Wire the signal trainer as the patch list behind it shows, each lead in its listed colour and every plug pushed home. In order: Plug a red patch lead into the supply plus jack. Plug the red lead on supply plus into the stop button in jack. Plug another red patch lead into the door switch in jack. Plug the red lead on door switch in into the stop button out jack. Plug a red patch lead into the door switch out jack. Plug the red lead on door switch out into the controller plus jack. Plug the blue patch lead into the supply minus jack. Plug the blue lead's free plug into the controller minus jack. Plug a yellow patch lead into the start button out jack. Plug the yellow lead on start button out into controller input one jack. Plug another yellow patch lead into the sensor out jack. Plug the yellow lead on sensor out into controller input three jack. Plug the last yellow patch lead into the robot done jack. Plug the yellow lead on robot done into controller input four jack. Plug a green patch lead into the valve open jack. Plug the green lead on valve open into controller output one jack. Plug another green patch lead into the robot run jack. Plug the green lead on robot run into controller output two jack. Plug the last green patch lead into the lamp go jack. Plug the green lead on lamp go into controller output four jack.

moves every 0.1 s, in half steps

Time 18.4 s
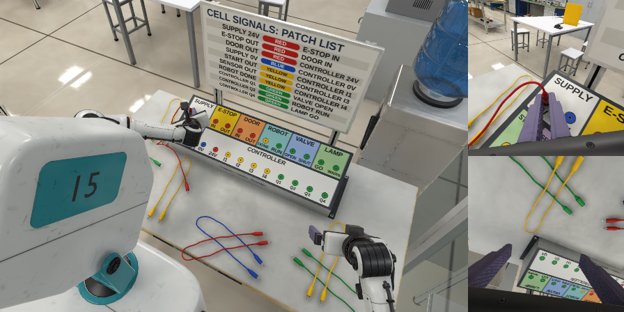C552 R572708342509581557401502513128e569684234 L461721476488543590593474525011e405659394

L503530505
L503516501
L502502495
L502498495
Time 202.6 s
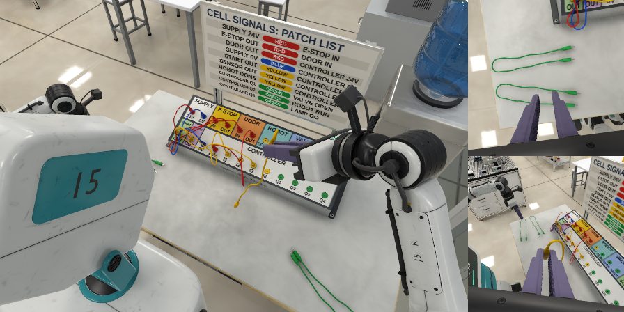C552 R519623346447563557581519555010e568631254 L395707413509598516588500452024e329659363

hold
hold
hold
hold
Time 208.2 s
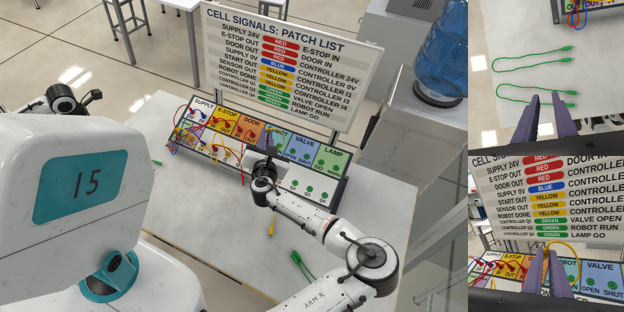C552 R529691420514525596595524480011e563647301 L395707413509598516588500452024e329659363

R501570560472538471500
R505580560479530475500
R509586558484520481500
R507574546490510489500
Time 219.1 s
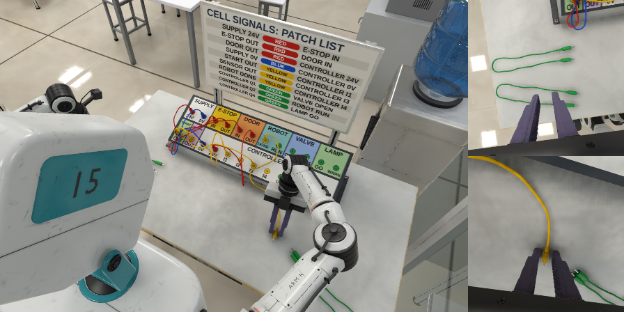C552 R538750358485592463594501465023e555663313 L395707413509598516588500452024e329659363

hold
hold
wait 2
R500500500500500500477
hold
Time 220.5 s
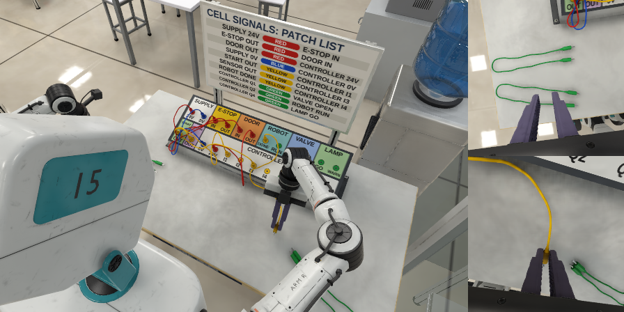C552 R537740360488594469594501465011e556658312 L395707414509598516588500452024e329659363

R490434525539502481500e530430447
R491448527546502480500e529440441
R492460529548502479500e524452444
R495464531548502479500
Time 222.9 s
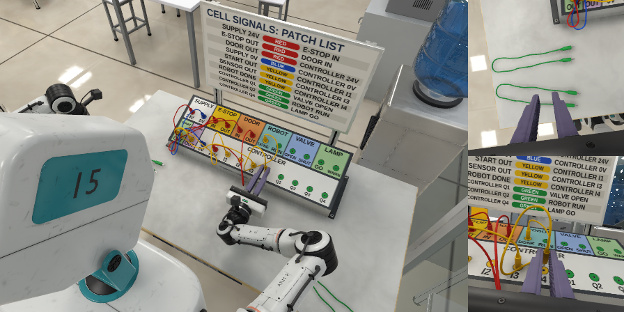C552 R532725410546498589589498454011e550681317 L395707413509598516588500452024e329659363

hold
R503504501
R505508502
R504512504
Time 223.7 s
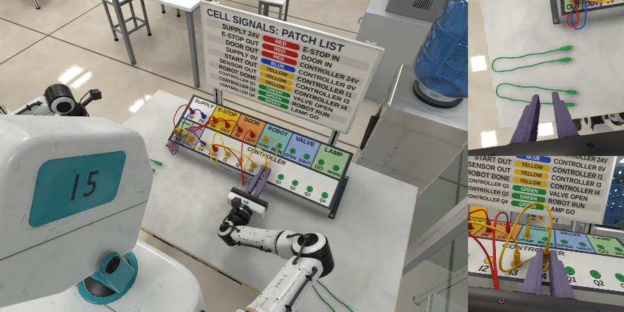C552 R533727411547495588588498453011e548684317 L395706413509598517588500452024e329659363

R511552517
R510556515
R506552508
hold
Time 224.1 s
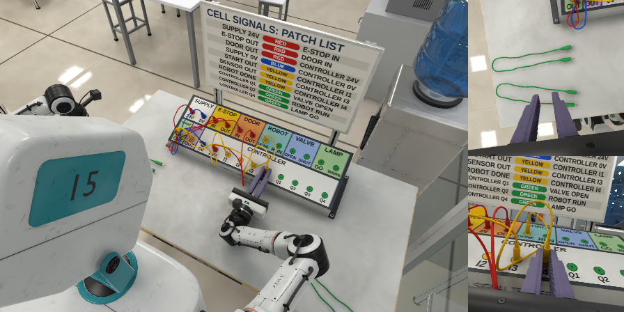C552 R534731413546493588588498453011e546687317 L395707413509598516588500452024e329659363

R503528501
R500514496
R496500493
R496496491
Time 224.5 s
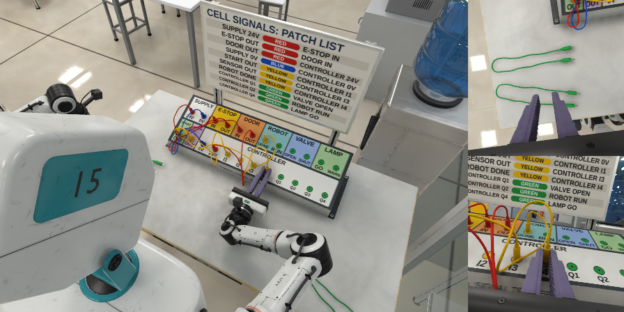C552 R534731412546498589589498454011e548686317 L396707414509598516588500452024e329659363

hold
hold
hold
R497496495502500499515
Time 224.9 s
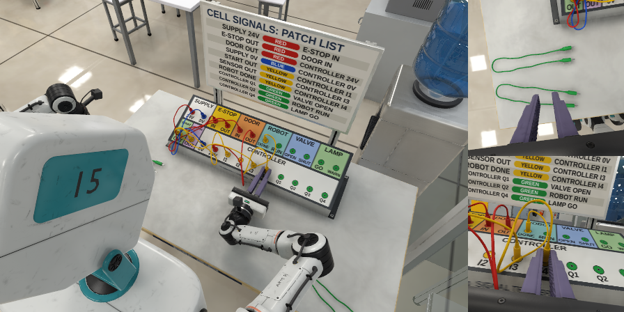C552 R534731412546499589589498454011e548685317 L396707414509598516588500452024e329659363

R497496495502500499507
hold
hold
R502498499
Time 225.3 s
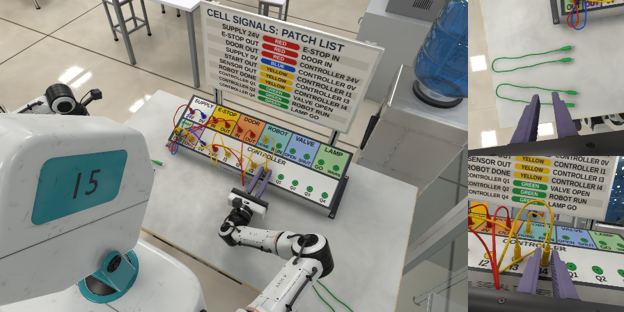C552 R533730411546498589589498454018e548685316 L395707413509598516588500452024e329659363

R499496498
R497492495
R498494496
hold
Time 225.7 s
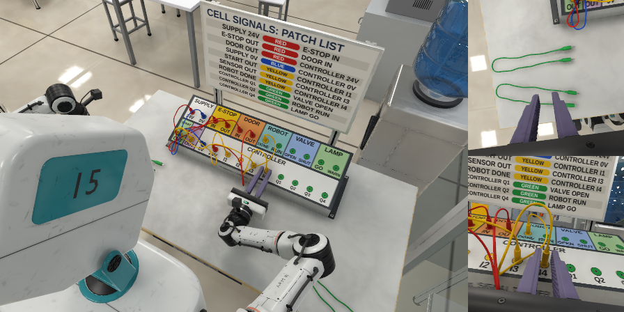C552 R533729411546498589589498454018e549684316 L395707413509598516588500452024e329659363

R500500500
hold
R500500500500500500482
R500500500
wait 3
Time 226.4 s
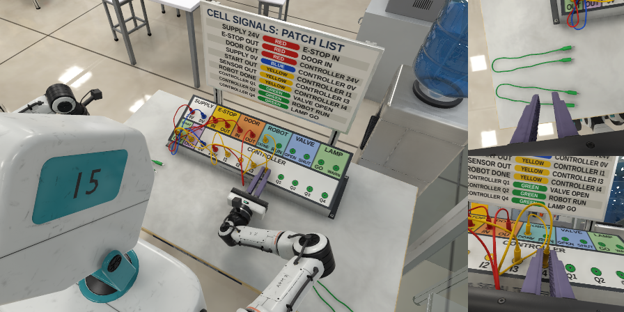C552 R533729411546498589589498454011e549684316 L395707413509598516588500452024e329659363

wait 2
R502508504
R506516508
R508528512e490508507
R511540513
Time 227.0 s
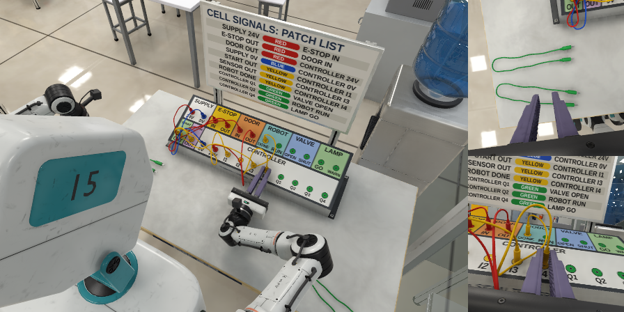C552 R533729411546495589589498454011e548685317 L395707413509598517588500452024e329659363

R510540511
R508532507
R505516502
R503500496
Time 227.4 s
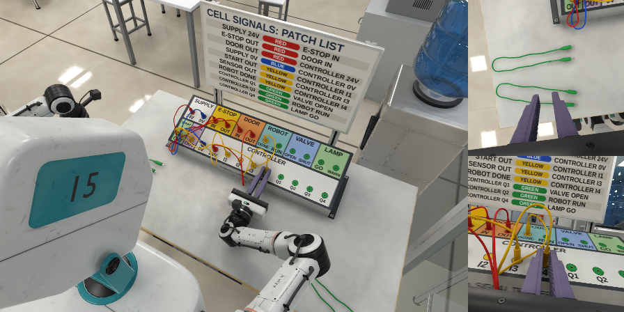C552 R533730412546494589589498454011e547686317 L395707413509598516588500452024e329659363

R503496496
hold
R502494499
hold
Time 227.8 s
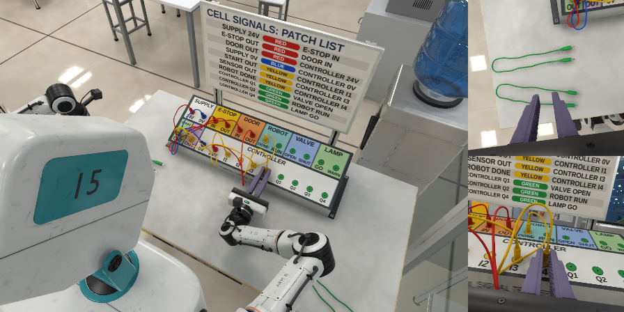C552 R533730411546499589589498454011e549684317 L395707414509598516588500452024e329659363

R502494499502502499514
R504494498502502499512
hold
hold
hold
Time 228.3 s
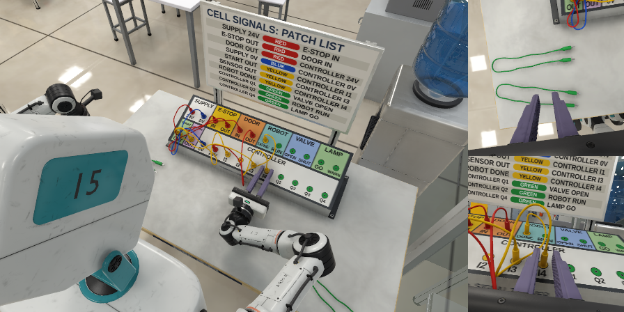C552 R534729411546498589589498454023e549684317 L396707413509598516588500452024e329659363

R497500499500500500500
R496502496 L504502503500498500500
R481498471 L515512508493490499500
R469496446 L529522514485480496500
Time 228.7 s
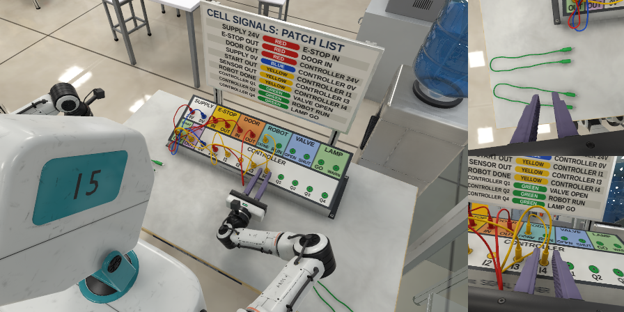C552 R531729407546498589589498454023e549684316 L398708415509599513590498457024e330658364

R465496435e515530472 L531526518479470493500e532474533
R475492432500500500500e523540457 L526524516474462493500
R514484433498500501500e540510449 L525520514473458491500
R553476440496500502500 L524522513471458492500
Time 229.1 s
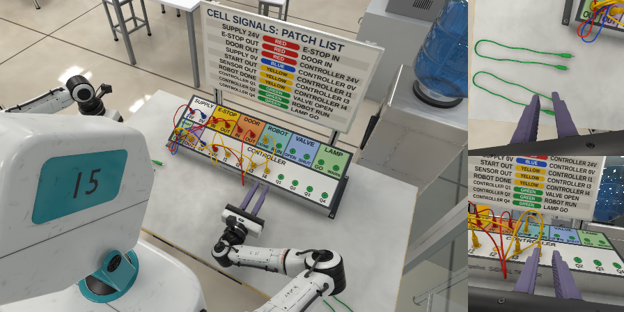C552 R530726392546500589589498454023e555688308 L404714419513599496598486487024e338653372

R586472449491500504500 L522524514471458492500
R606472452486500507500 L524524513471458492500
R610474452484500508500 L523524511471458492500
R613476453485500510500e551444368 L525524510473458491500
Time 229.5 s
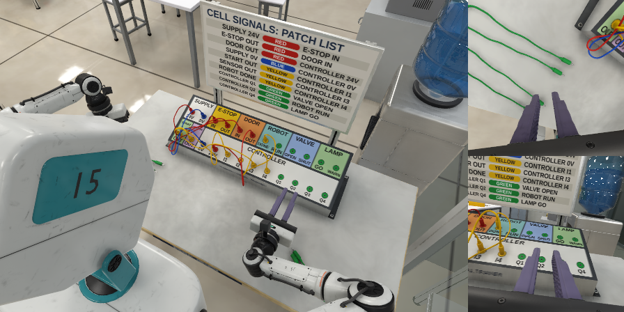C552 R553721381545512588589498455023e571675286 L409719422523595479596481523024e344653378

R616474456485502510500e536450360 L523524511473460491500
R620472459484500508500 L521526512471460492500
R618472459484500508500 L521526512471458492500
R616474459484500508500 L520526508471458492500
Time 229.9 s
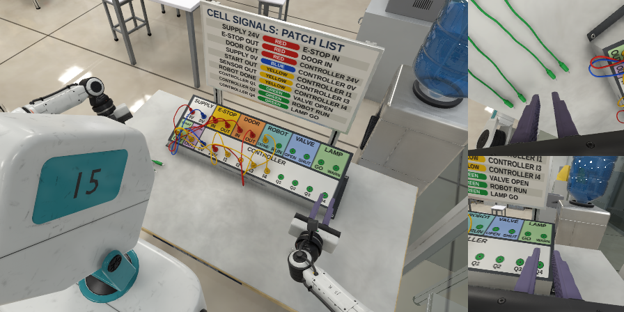C552 R579715372545526586589498454023e576665255 L414724425538587469582484555024e349656382

R610472461486500507500 L518526509473458491500
R606472466487500506500 L516530510473458491500
R584480472 L518538509471460492500e509522505
R559488480498500501500 L521542505474462493500e507526505
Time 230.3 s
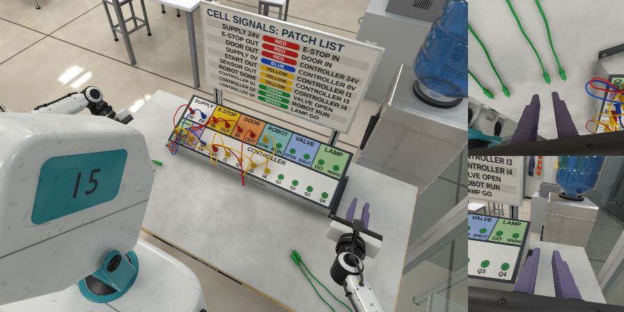C552 R600710365543534584589498455023e572663237 L418732427554577465560495580024e351661384

R532496489498500501500 L520546499482474495500e504530503
L513544496492486497500e500528500
L507528496497494499500
hold
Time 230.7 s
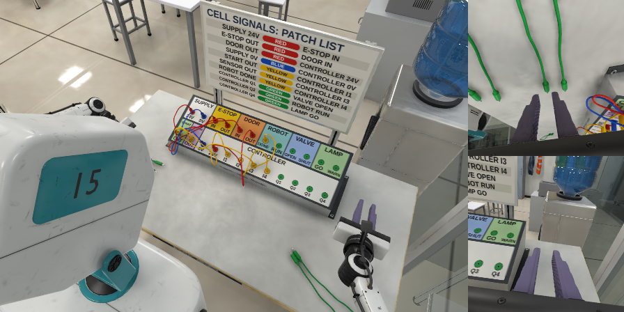C552 R602709364543534583589498455023e572664235 L420740427558573465551500586024e352667384

hold
R500500500 L510516497
L519532493499500498500
R500500500 L515536495
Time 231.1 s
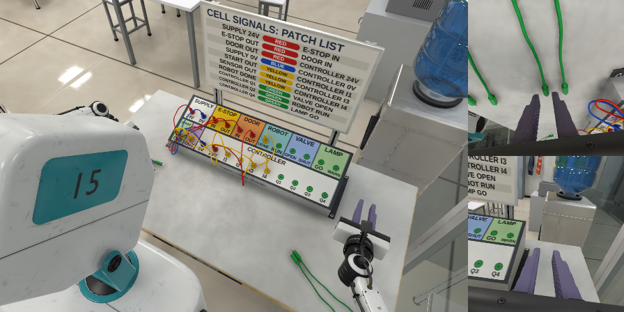C552 R602709364543534583589498455023e572664235 L422744426559573465551500586024e353668384

L506530499
L503516501
hold
L500500500
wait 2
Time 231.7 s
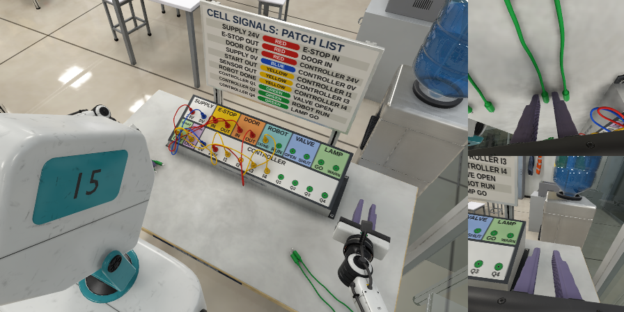C552 R602709364543534583589498455023e572664235 L423747426559573465551499586024e354670385

L496500502
L496498504
L497498504
hold
hold
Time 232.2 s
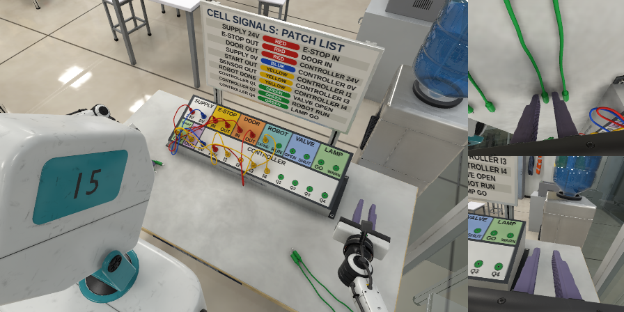C552 R602709364543534583589498455023e572664235 L422747426559573465551499586024e355670385

L500500500500498500477
hold
hold
hold
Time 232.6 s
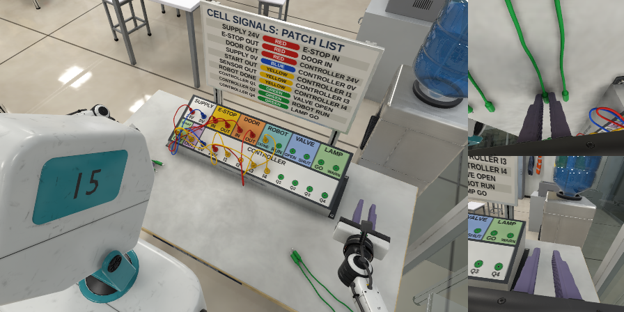C552 R602709364543534583589498455023e572664235 L422747426559573466550499586011e354670385

hold
hold
L501484497
L504456494
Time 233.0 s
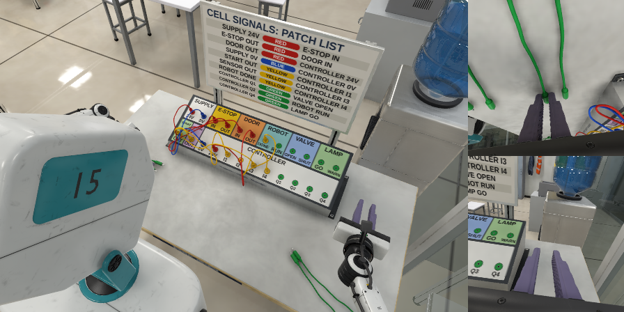C552 R602709364543534583589498455023e572664235 L423744426559573466550499586011e354670385

L512428483503502501500
L523408469505506502500
L532398455512508501500
L535396445519512502500e460462469
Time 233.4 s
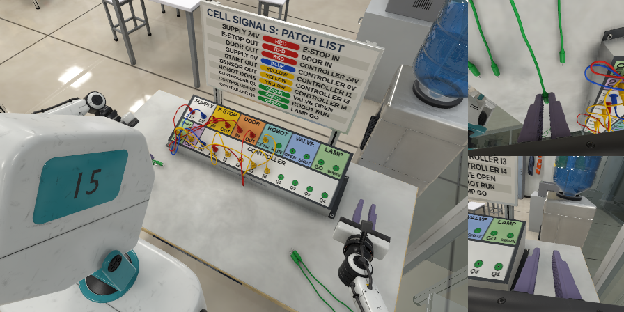C552 R602709364543534583589498455023e572664235 L428724418557576469554493584011e346663380

L538400437527518505500e469462473
L542408432534522506500e479468479
L545412429538524506500e486474485
L543412425541526506500e496468491
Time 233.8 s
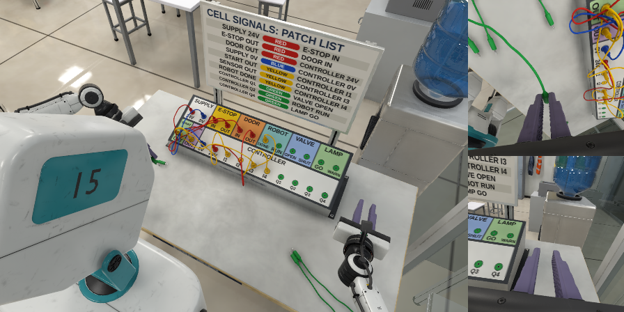C552 R602709364543534583589498455023e572664235 L437703403549586484567475570011e340655375

L544414422541528506500
L548416421543528506500
L554420424544528507500
L562420427544526507500
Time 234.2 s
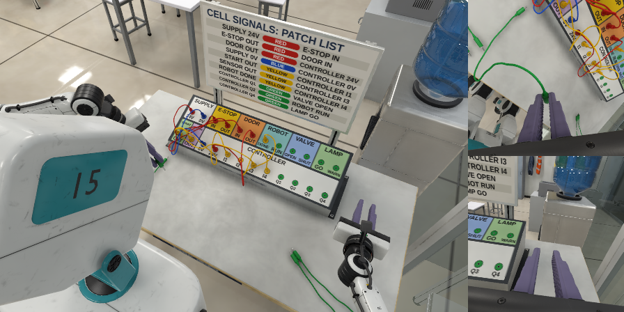C552 R602709364543534583589498455023e572664235 L449684385543590505581459542011e345645376

L575422436544526507500e578408517
L589428449544528507500e598398509
L604440467543528506500e613406502
L615456485545528505500
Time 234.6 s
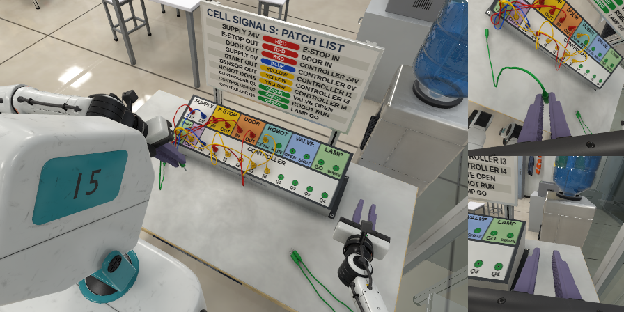C552 R602709364543534583589498454023e572664235 L470670375540587527589456510011e366624379

L622478507545528505500
L625502527546528506500
L621524545547528506500e608484493
L613538558546528504500e596498495
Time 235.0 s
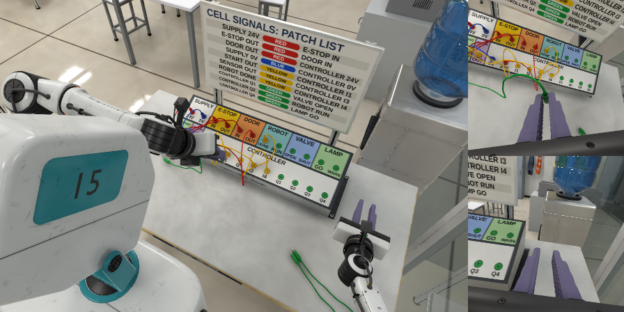C552 R602710364543534583589498454023e572664235 L496672381543577547590464476011e394615377

L605542564546528504500e587512500
L601544568547528506500e581524502
L596548568549528505500e577532502
L594550568549528505500e572538502
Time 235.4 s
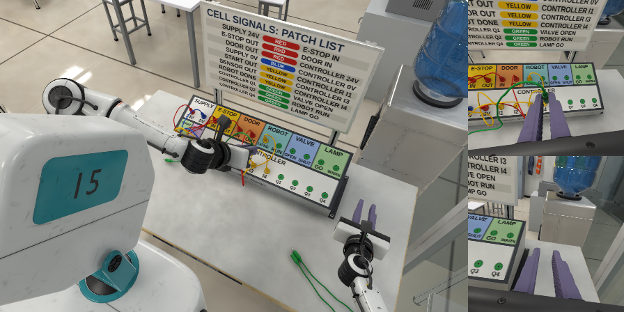C552 R602709364543534583589498454023e572664235 L518682395551559562583482448011e413619377

L589554568547528506500e571548503
L586560567543526506500e567558505
L586566569538524506500e564568504
L586570571533520504500
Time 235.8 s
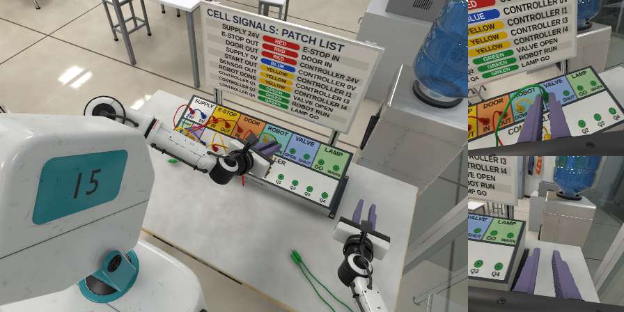C552 R602709364543534583589498455023e572664235 L538695409561542567572505431011e429631377

L582574567526516503500
L570578561516510501500e547610506
L551574553507504501500e529616510
L528568544e517590503
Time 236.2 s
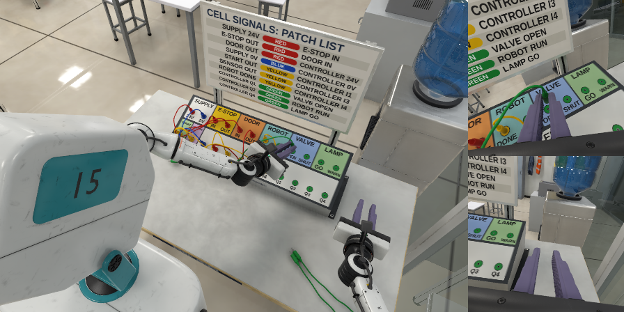C552 R602709364543534583589498455023e572664235 L553711420565536567568513428011e440653377

L511548528e508552498
L501524515
hold
L496504504
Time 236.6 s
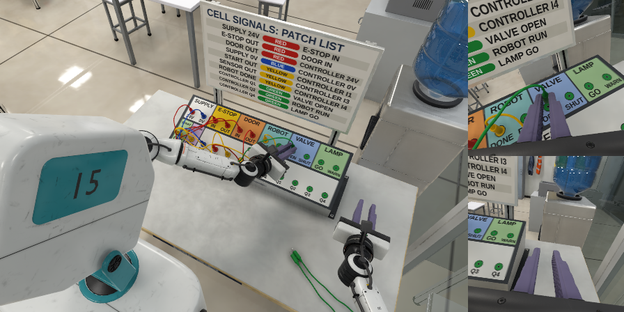C552 R602709364543534583589498455023e572664235 L554715423565535567568513428011e442660377

hold
hold
hold
L499502503
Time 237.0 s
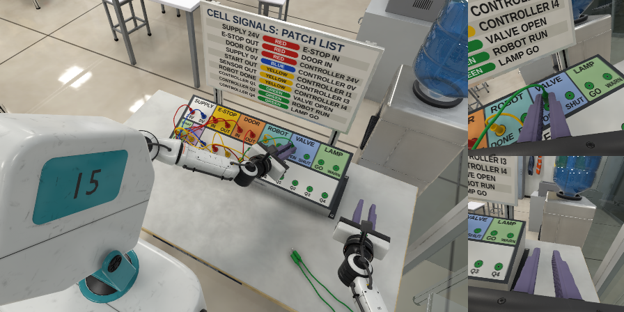C552 R602709364543534583589498455023e572664235 L553715423565536567568513428011e441660377

hold
L498502501
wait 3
L502502499
L503506496
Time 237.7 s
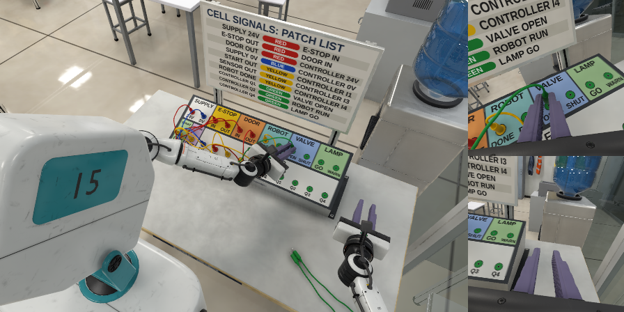C552 R602709364543534583589498455023e572664235 L553716423565536567568513428011e441661377

L504510498
L504512503e498518501
L503516505e498526501
L501516506e498522501
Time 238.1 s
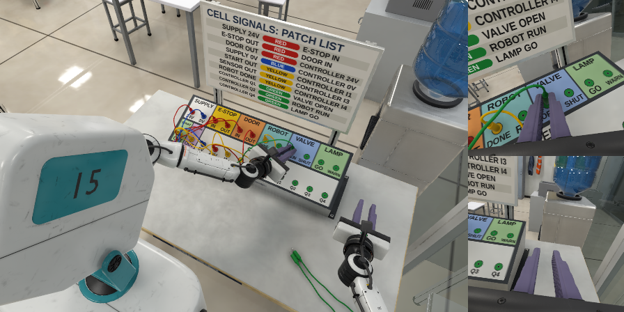C552 R602709364543534583589498455023e572664235 L554718423565536567568513428011e442664377

Le498512501
L499506503501500502500
hold
hold
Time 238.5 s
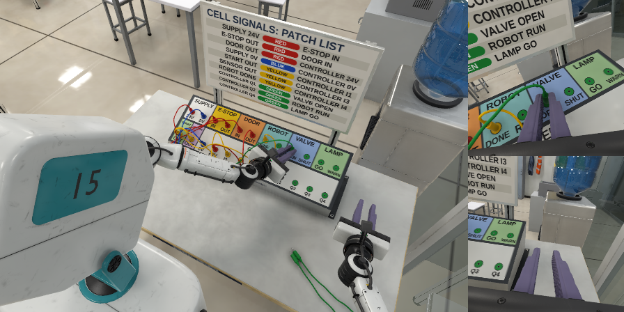C552 R602709364543534583589498455023e572664235 L554719424565535568568514428011e442666377

hold
L500512504
L504522507
L507536510
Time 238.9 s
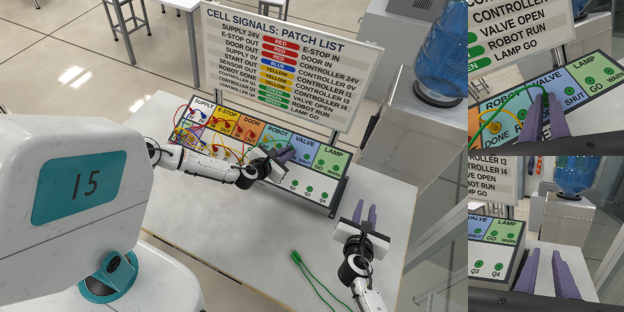C552 R602709363543534583589498455023e572664235 L554720424565534568568514428011e442667376

L509548513
L508544512
L505542511
L501522502
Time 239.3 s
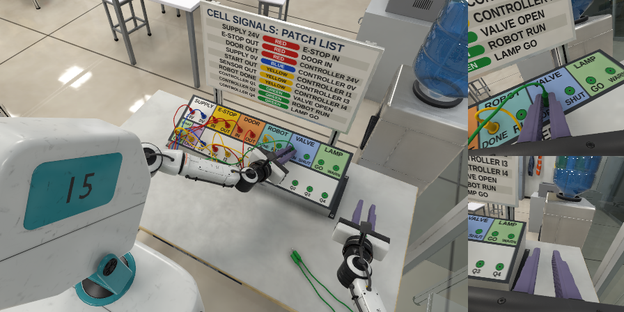C552 R602708363543534584589498455023e572664235 L555721425566531569568514428011e443670375

L496504493
L497500490
hold
hold
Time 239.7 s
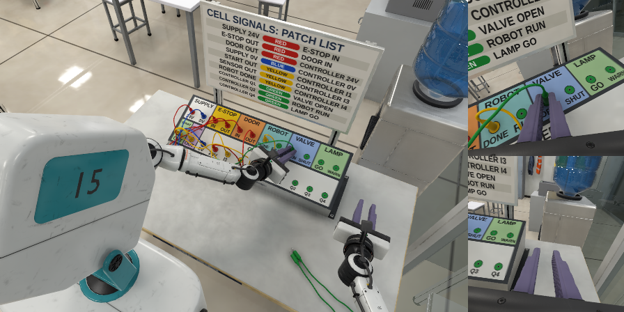C552 R602710364543534583589498455023e572664235 L555721424564535568568514428011e442667376

hold
hold
L499498494498502501514
L499498494498502501512
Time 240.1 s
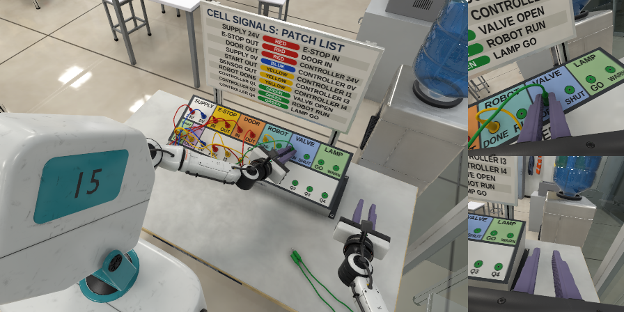C552 R602709364543534583589498455023e572664235 L555721424565535568568514428011e442667376

hold
hold
L499498494
hold
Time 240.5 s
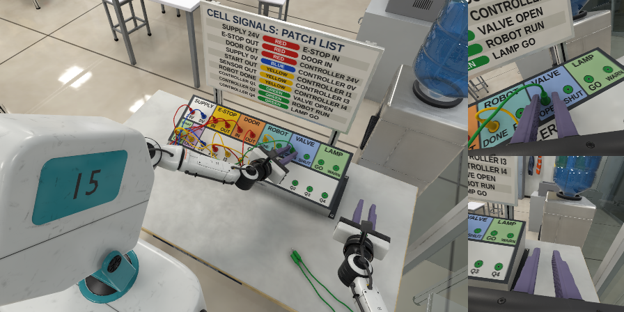C552 R602709364543534583589498455023e572664235 L554721423565535567568514428023e442667376

L500500500
L487492487
L468480467
L451470451
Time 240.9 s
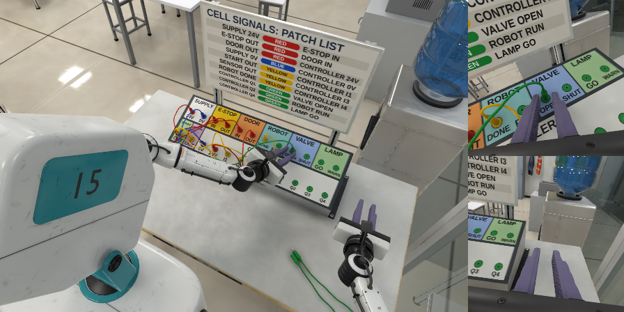C552 R602709364543534583589498455023e572664235 L551719420565535567567514427023e439664379

L439464441499502498500
L426470454502512495500
L411482482505528493500
L407494501505542493500
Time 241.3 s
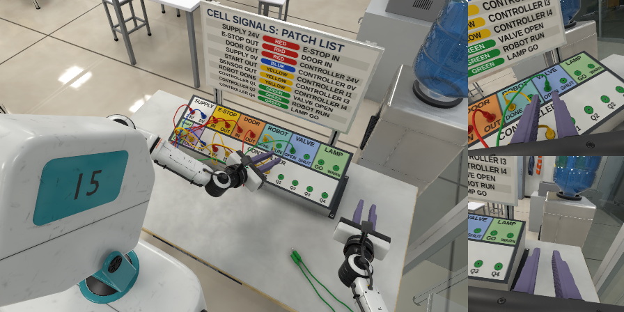C552 R602709364543534583589498455023e572664235 L535713411573532561560513421023e421656389

L416500510504550494500
L422506514504554503500
L421510517503556510500
L422512514503554519500
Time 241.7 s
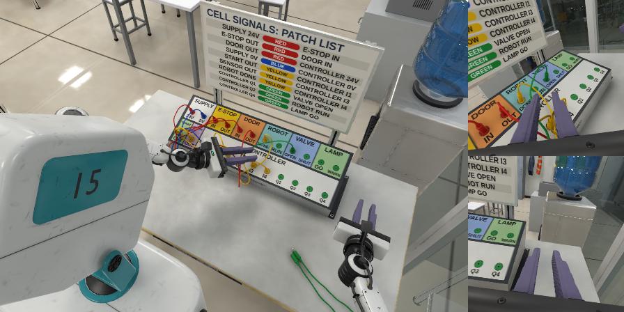C552 R602709364543534583589498455023e572664235 L517713414590531529525516405023e389658395

L423514516502552526500
L426514517503548532500
L426514517503542538500
L427512518504534545500
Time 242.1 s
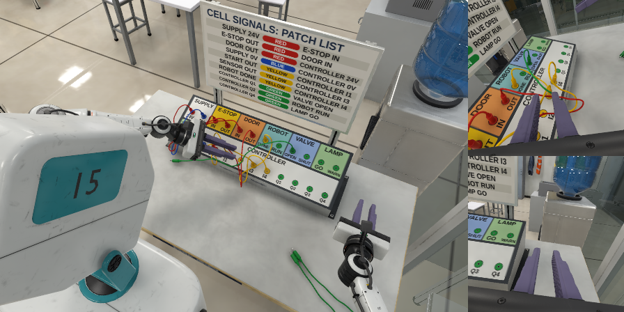C552 R602709364543534583589498455023e572664235 L500715417585552498486519403023e379652393

L427512520504530549500
L430512521506524553500e539454494
L431514523507518555500e542468495
L433514522508512556500e546482498
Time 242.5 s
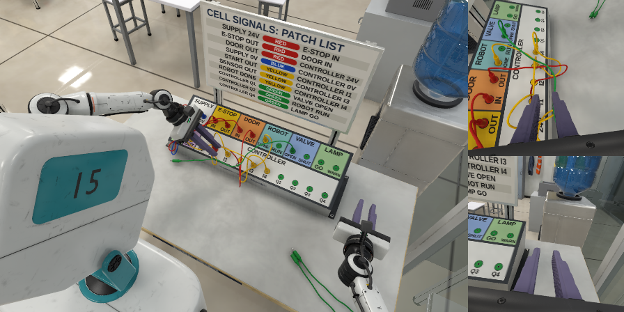C552 R602709364543534583589498455023e572664235 L484717422559580487462512408023e386643392

L437514522510508557500e554482496
L441514520512502556500e559480493
L443512519514498556500e562488494
L444514519514494556500e564498493
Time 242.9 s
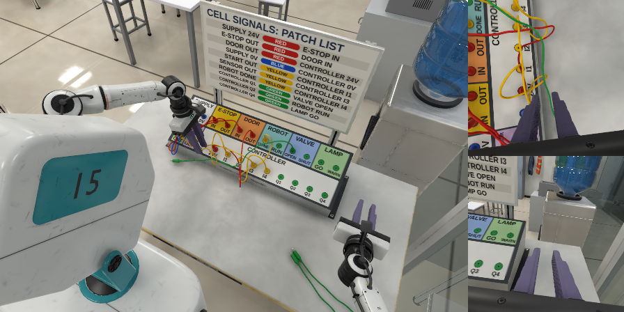C552 R602709364543534583589498455023e572664235 L471720426521598493456502410023e397640391

L446518518516492555500e566506494
L448524517518490554500e566518494
L449528519519486553500e568528493
L443538519519484548500e556538497
